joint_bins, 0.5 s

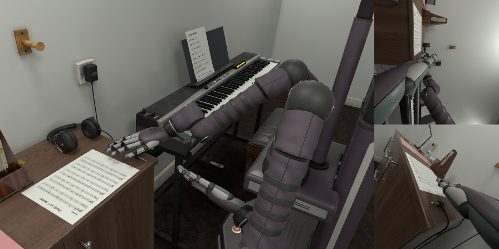R joints -84 72 -36 87 -9 -9 33, 508 417 754, 29 22 -93, 60 72 36, 32, tips 61 118 83, 27 159 110, 4 170 116, -18 161 111, -41 133 100. L joints 113 21 20 117 69 115 -25, 191 457 927, 39 -67 63, -92 -27 29, 32, tips 61 -118 83, 27 -159 110, 4 -170 116, -18 -161 111, -41 -136 96. Torso joints 325. Camera -56 1100 1409, 43 -76 -49, -86 -51 5

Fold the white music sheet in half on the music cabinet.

128 125 128 129 124 130 130 72 128 128 128 128 128 128 128 128 128 128 128 128 128 128 128 129 124 128 129 130 130 130 72 128 128 128 128 128 128 128 128 128 128 128 128 128 128 128 121
